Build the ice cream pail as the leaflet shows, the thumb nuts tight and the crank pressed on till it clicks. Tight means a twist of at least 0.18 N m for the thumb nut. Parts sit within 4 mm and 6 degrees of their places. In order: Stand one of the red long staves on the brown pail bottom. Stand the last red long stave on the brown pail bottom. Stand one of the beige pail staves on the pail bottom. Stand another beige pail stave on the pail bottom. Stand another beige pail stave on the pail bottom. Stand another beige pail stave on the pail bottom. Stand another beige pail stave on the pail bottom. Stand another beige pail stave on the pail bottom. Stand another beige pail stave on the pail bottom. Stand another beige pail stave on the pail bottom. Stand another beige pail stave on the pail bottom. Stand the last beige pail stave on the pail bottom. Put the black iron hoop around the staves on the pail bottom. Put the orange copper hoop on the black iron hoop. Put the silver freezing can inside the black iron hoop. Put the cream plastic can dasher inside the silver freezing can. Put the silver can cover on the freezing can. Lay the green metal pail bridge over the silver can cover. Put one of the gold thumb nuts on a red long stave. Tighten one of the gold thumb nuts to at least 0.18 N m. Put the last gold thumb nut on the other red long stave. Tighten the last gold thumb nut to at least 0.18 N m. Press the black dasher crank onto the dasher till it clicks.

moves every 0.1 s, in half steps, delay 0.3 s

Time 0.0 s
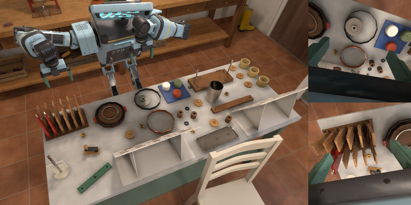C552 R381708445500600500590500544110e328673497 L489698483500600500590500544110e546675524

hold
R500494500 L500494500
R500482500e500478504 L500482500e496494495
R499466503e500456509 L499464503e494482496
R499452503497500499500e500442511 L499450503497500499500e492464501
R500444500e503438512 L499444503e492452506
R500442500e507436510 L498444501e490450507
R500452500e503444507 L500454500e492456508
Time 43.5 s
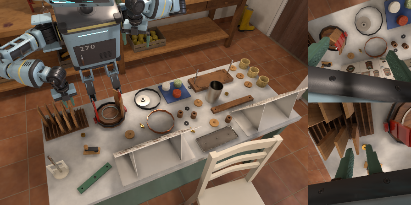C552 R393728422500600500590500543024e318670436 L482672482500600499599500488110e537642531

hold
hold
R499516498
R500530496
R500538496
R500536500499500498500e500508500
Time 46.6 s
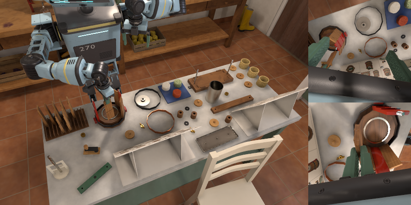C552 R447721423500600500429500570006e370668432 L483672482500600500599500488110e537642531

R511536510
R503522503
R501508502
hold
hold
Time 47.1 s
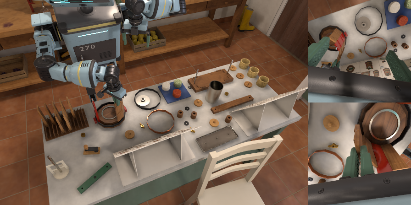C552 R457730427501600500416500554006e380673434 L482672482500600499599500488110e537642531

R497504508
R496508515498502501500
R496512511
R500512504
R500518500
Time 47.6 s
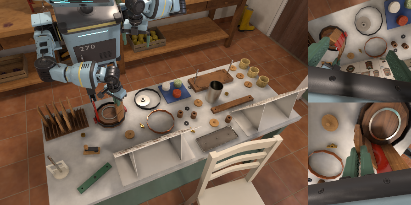C552 R457731428501600500416501554006e380674434 L483672482500600499599500488110e537642531

R500522500
R500524500
R500522500
R500514500
hold
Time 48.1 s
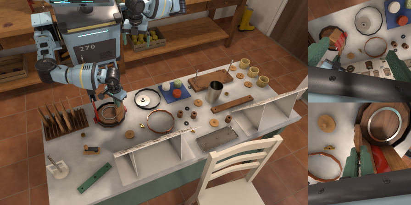C552 R456736429500600499416500554006e380677434 L482672482500600500599500488110e537642531

hold
hold
R500500500
hold
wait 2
R500500500500500500518
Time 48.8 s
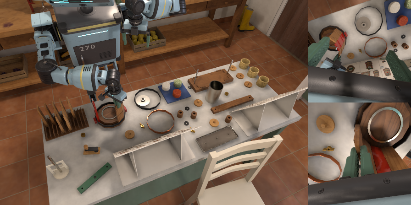C552 R456738429500600499416501554006e380678434 L482672482500600500599500488110e537642531

hold
hold
hold
R500492500
R496470500500498500500
R481446502500492500500
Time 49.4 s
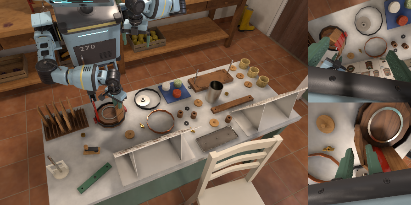C552 R456738429500600499416500554024e380678434 L483672482500600499599500488110e537642531

R450436505500478500500
R419438509500468500500
R403448512501462502500e405470483
R396462513501458502500e399476488
R392476512503456501500e392488493
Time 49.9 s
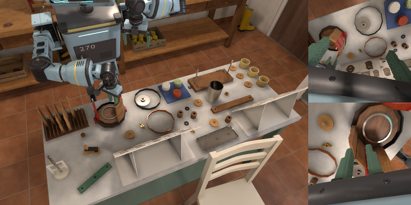C552 R449726430500600499411501545024e374673432 L483672482500600499599500488110e537642531

R390490513503456501500
R390498513501456502500
R391510515501456502500
R393524514501456502500
R393534514501456502500
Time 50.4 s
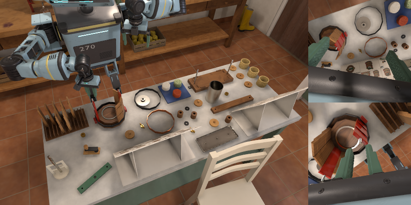C552 R421719433501600499400501507024e347669430 L483672482500600500599500488110e537642531

R395534515501458502500e393518536
R405528513500464500500e407512541
R430520509500474500500e430510535
R455514507503482501500e456508524
R479508503
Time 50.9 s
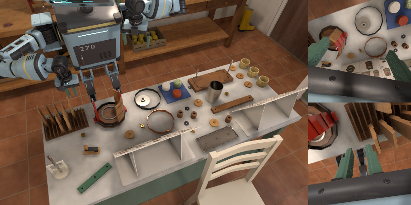C552 R393726437500600499405500468024e318674436 L482672482500600499599500488110e537642531

hold
hold
R499516498
R498532496
R499540498
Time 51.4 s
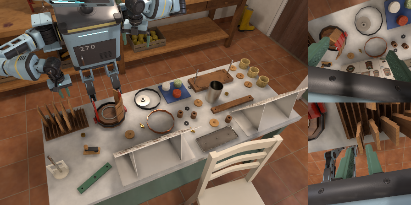C552 R384728438500600500409500458024e307676442 L483672482500600499599500488110e537642531

R501538502
R500530504
R501520502500498500476
hold
R500502500
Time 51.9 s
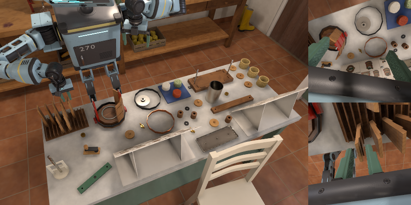C552 R384737438500600500409500458024e307679442 L482672482500600500599500488110e537642531

hold
R500496500
R498470501
R500442500498504501500
R513420505500516500500e510462493
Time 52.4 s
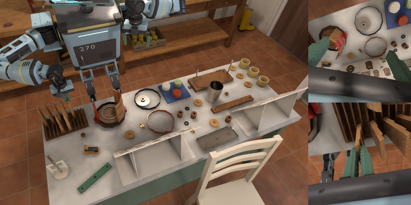C552 R384738438500600500410500457006e307680442 L482672482500600499599500488110e537642531

R531420511500534500500e532458484
R555448520500558500500e558466472
R574484529500578500500
R582500534500586500500
R582500538500588500500
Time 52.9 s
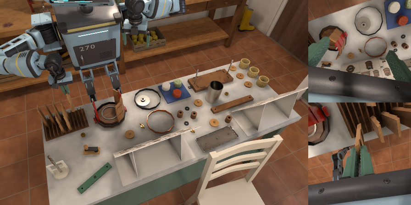C552 R387723439500600500405500469006e310673440 L482672482500600499599500488110e537642531

R579500542502590499500e588484477
R579500542502592499500
R583500540500594500500
R590500537499598498500
R592500536499600498500e601482502
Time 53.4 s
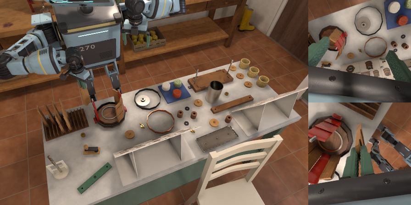C552 R410721450500600500415500553006e333669432 L482672482500600500599500488110e537642531

R589500538500598500500e597480508
R574506535500584500500e584488511
R550524520499552498500
R529540502499524498500
R518546492
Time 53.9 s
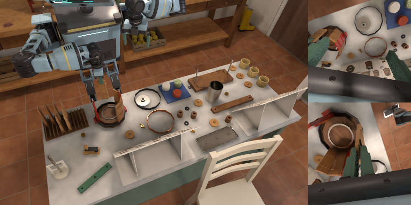C552 R434721460499600500488500599006e360664431 L483672482500600500599500488110e537642531

R514536492
R509520496
hold
hold
hold
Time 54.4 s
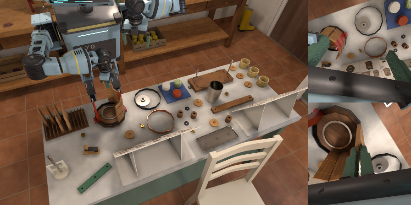C552 R441731460500600500505500600006e369669432 L482672482500600500599500488110e537642531

R499504494
R500508491
R499510494502500499500
R497512499
R498516501
R499520503
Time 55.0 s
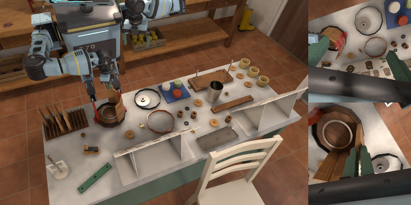C552 R441732460500600500505500600006e369670432 L482672482500600499599500488110e537642531

R501520502
R500518500
R500510500
hold
hold
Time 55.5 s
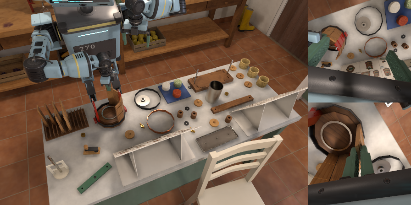C552 R441736460500600500504500600006e369673431 L483672482500600500599500488110e537642531

R500502500500500500518
hold
hold
hold
R499486498
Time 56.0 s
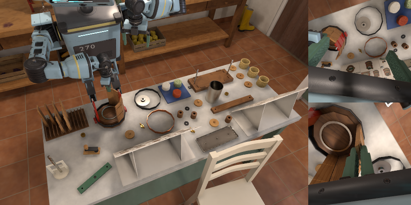C552 R441737459500600500504500600012e369673431 L482672482500600499599500488110e537642531

R495464493500502500500
R476450480500512500500e468464497
R448452462501528502500
R427464449501538502500
R420478441500544500500
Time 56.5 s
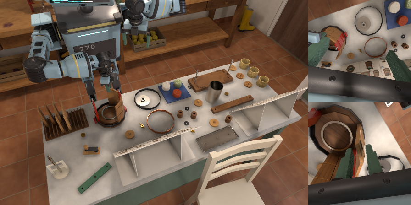C552 R440734459501600500505500600024e368672431 L483672482500600500599500488110e537642531

R418488438500546500500
R418494438500546500500e405494507
R416500438500546500500
R414506437501546502500
R415512437501546502500
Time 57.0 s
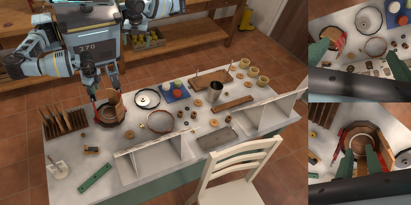C552 R422726445501600500539500592024e346667430 L482672482500600499599500488110e537642531

R419512435498546501500
R424510435498546501500
R426510436500544500500e441506524
R436508443500536500500e452504521
R451506458501526502500e470500515
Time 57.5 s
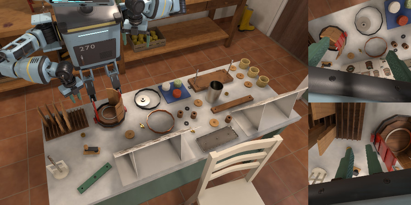C552 R399727428500600500574500567024e322669435 L482672482500600499599500488110e537642531

R470502476501516502500e482500510
R487500490
R497502499
hold
hold
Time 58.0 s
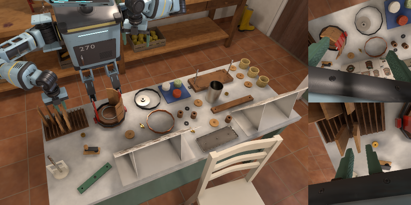C552 R384729416500600501590499543024e311670440 L482671482500600499599500488110e537642531

R503514501498500501500
R505528502
R503536503
R498534501
R496528502
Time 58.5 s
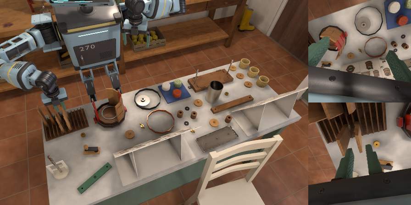C552 R384730416500600500591500542024e311671440 L482672482500600499599500488110e537642531

R496520502499500498476
R498510501
hold
hold
R500496500
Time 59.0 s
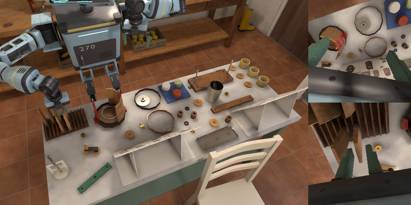C552 R384738416500600500591500542024e311674439 L482672482500600500599500488110e537642531

R497472499
R499442498500498500500
R515418500500488500500e512464497
R536416502501472502500e534458487
R572444501500450500500
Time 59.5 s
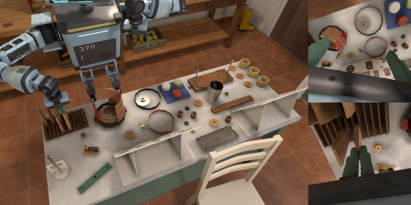C552 R384738416500600500591500542006e311674440 L483672482500600500599500488110e537642531

R604480498500430500500
R618496496500420500500
R623496496500420500500e618494470
R626498497499420498500e622494479
R626500497497418499500
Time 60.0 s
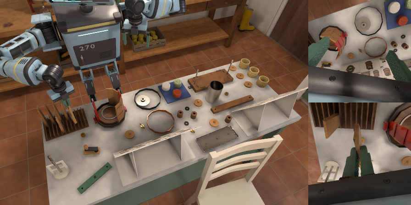C552 R398720416500600500570500571006e323666435 L482672482500600500599500488110e537642531

R626502497499418498500
R624504498499420498500
R622502499499422498500
R606502504497430499500e607502525
R552520519497456499500
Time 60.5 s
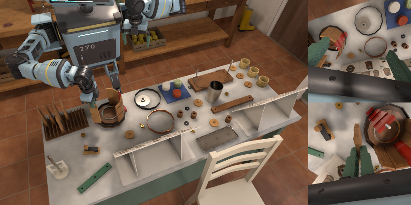C552 R431720415500600501501499600006e356667430 L482672482500600499599500488110e537642531

R498536531
R476546526
R484542514
R495528504
hold
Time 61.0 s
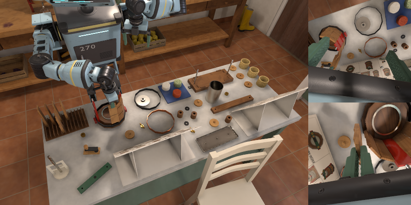C552 R451724419500600500454500589006e375670433 L483672482500600499599500488110e537642531

hold
hold
hold
hold
R500504509
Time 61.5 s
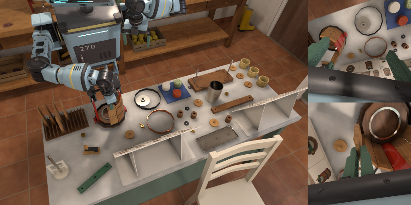C552 R449730421500600500454500589006e373673432 L483672482500600499599500488110e537642531

R499510518
R499514513
R499514503
R500518500
R500520500
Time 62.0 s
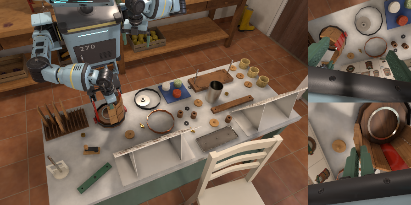C552 R449731422500600500454500589006e372673432 L483672482500600500599500488110e537642531

R498520501
R498518501
R498512501e502500499
R500506500503500501500
R500502500
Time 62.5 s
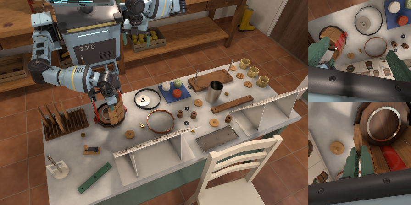C552 R449736423501600500454501589006e372676432 L483672482500600500599500488110e537642531

hold
R499502503500500500518
hold
R500502500
hold
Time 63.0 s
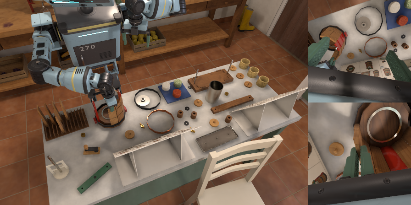C552 R449737423500600500454500589006e372676432 L483672482500600499599500488110e537642531

R500494500
R496472502500496500500
R487448501500492500500
R459432505500476500500
R428432510500458500500
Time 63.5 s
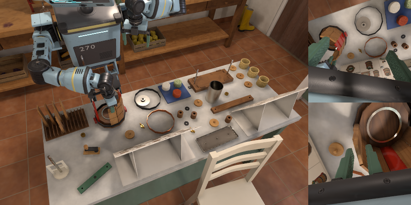C552 R448737423500600500454500589024e372676432 L483672482500600500599500488110e537642531

R408446510500446500500e411468491
R401464513501438502500
R396484517501434502500
R391498520501432502500
R385506518501432502500
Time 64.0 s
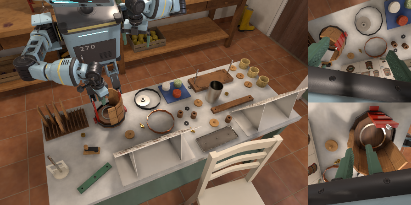C552 R435722425501600500431501573024e358668430 L482672482500600499599500488110e537642531

R385512516501432502500e383510523
R385522518503432501500e389512531
R389526520501434502500
R391526521500436500500
R399522523500440500500
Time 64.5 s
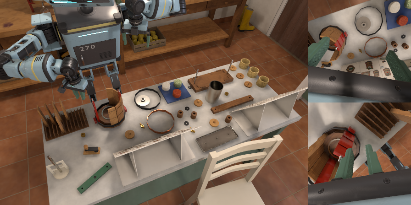C552 R406721429500600500402500519024e329669433 L482672482500600499599500488110e537642531

R420518516501454502500
R444514507501470502500
R472508501501484502500
hold
hold
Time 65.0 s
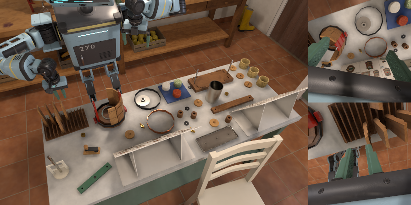C552 R379727434500600500407500464024e302674445 L482672482500600499599500488110e537642531

hold
R499516498
R499532498
R497540499
R500536500
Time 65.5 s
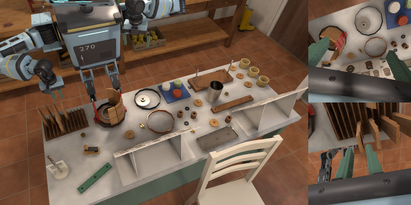C552 R375728435500600500409500458024e299675447 L483672482500600500599500488110e537642531

R498530501
R500520500499500498476
hold
R500502500
hold
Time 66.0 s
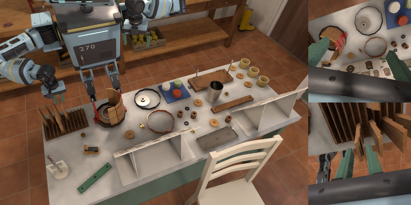C552 R375737434499600500409500458024e299678447 L482672482500600499599500488110e537642531

R500496500
R499474498e500484500
R502446499500502500500e502474499
R516420506500514500500e518468490
R537412514500528500500e532466477
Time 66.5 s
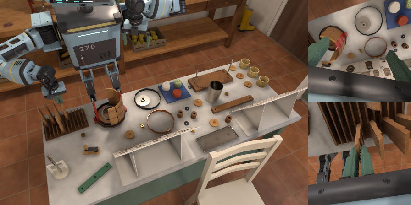C552 R375738434500600500409500458006e299679448 L482672482500600499599500488110e537642531

R560442528503550501500e556470462
R579480540503568501500e576480454
R591496543500578500500e588484453
R596500541500582500500e601482456
R602500538500584500500e609482461
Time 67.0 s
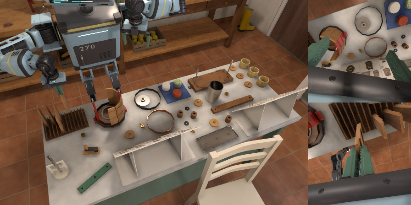C552 R382721437500600500402500478006e305671443 L482672482500600500599500488110e537642531

R604502542500584500500e613484468
R603502545499586498500e613484479
R598504544499586498500e608484488
R586508541499576498500e599488496
R559524529502550499500e569504498
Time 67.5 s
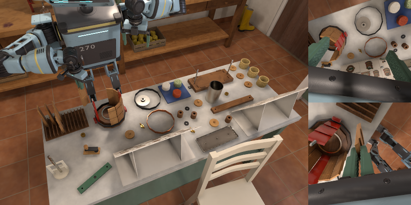C552 R408720448499600500414499551006e333666432 L482672482500600500599500488110e537642531

R535538515502524499500
R521546508
R515538504
R508524503
hold
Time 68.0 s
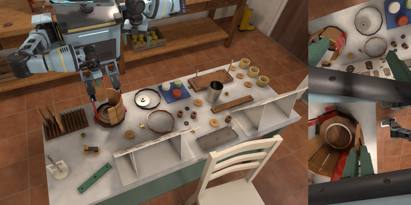C552 R427725458500600501454499589006e356666430 L483672482500600500599500488110e537643531

hold
R500500500
R507502497
R512504493
R510510493
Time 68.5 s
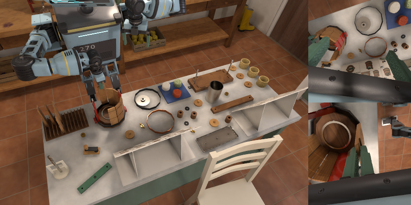C552 R429731458500600500454500589006e358669430 L482672482500600499599500488110e537642531

R503516497
R500518500
R500518500
R500520500
R500518500
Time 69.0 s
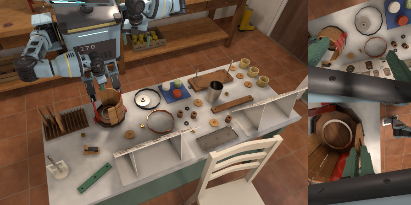C552 R431733457500600500454500589006e360670430 L483672482500600500599500488110e537642531

R499510503
hold
R500502500
R500502500500500500500
hold
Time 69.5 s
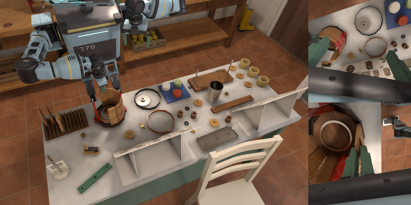C552 R431737457500600500454500589006e360673430 L482672482500600499599500488110e537642531

R500502500500500500518
hold
hold
hold
R499496498
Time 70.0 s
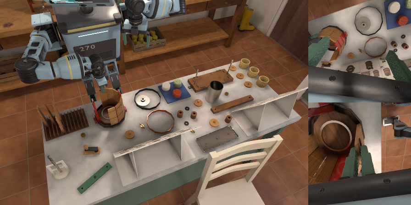C552 R431737457500600500454500589015e360673430 L482672482500600500599500488110e537642531

R497478497500502500500
R490460491500510500500e486472502
R465460470500530500500e454472500
R437472447500550500500e417482499
R418486438500564500500e400494502
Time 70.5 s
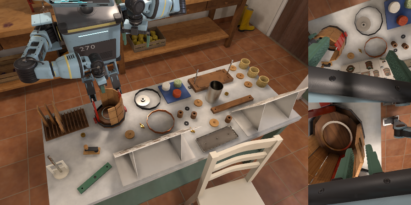C552 R431734457500600500455500589024e359672430 L483672482500600500599500488110e537642531

R413492436500568500500e399498509
R412498438500568500500e400502516
R414500437500568500500e405502522
R415502435501568502500e413504525
R415498430501568502500e421504528
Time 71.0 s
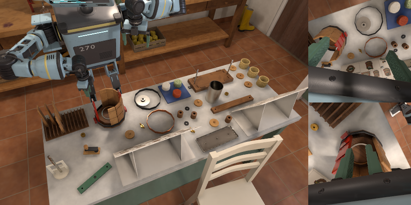C552 R412729442500600500505500600024e339668431 L482672482500600500599500488110e537642531

R417498430500570500500e426506530
R419500431498568501500e435506531
R424502437498564501500e445508529
R429502444500558500500e457506526
R446504456501544502500
